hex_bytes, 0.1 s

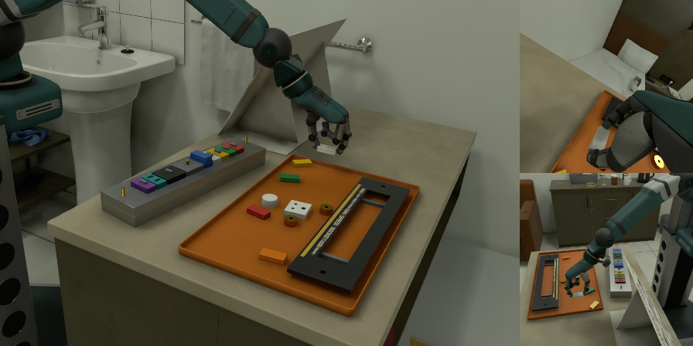R 169 402 1006, 12 97 21, 88 -1 -48, 23, tips 15 20 124, 16 71 125, 7 44 63. Base. Camera 475, 3 43 90, 100 -6 0

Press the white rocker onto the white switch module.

7857957C87F580281FEBA80080080080080080080080D7F4800800800
